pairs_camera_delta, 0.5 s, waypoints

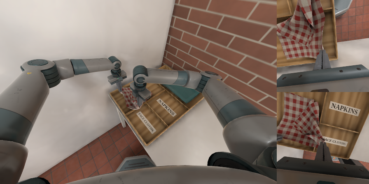R 9 80 683, 0 63 77, 66 58 -48, 2. L -150 -17 824, 1 63 78, -80 46 -37, 2. Base. Head -7 51. Camera 1519, 0 -63 -78

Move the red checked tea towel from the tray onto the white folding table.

R: position x=+11 y=-13 z=-8 rotation rx=+0.2 ry=+1.6 rz=+2.0 grip=-2 | L: position x=-2 y=-12 z=-29 rotation rx=-0.2 ry=-2.5 rz=-2.6 grip=-1 | base forward=+0 left=+0 turn_left=+0.0
